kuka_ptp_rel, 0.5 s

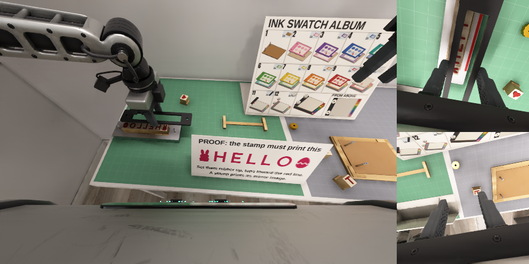R joints 100 78 -74 111 -78 113 -143, 355 -372 241, 0 0 -100, -3 -100 0, 47. L joints 103 41 -108 120 -86 77 -17, 366 134 88, 0 0 -100, 100 -7 0, 45. Torso joints 421. Base. Head 0 59. Camera 108 0 418, 52 0 -86, 0 -100 0

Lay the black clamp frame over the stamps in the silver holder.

R: PTP_REL {A1 0.05, A2 -0.01, A3 0.03, A4 -0.04, A5 0.03, A6 0.07, A7 -0.01}
L: PTP_REL {A1 0.06, A2 8.19, A3 -3.72, A4 4.07, A5 -3.42, A6 -1.50, A7 -3.79}
L: GRIP(35.0)
